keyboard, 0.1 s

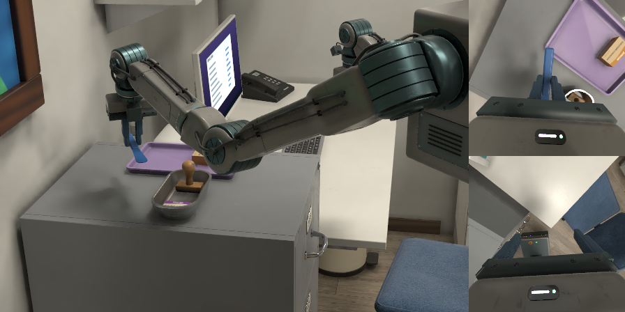R 302 709 1989, 0 100 0, 84 0 54, 110. L -259 677 1722, -7 98 20, 95 1 30, 17. Camera 793, -1 39 92, 100 3 0

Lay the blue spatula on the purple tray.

L> d7 w7 q4 x8
